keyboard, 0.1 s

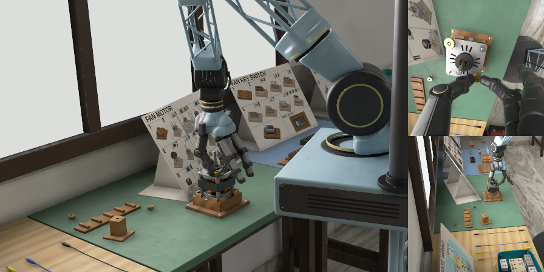R 2 587 1637, 0 100 0, 83 0 -56, 8, tips 0 -14 176, 30 95 176, 0 18 176, -30 103 174. Base. Camera 1524, -2 29 96, 100 6 0

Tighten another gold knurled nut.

> x8 thumb 0 -4 1 middle 0 3 1
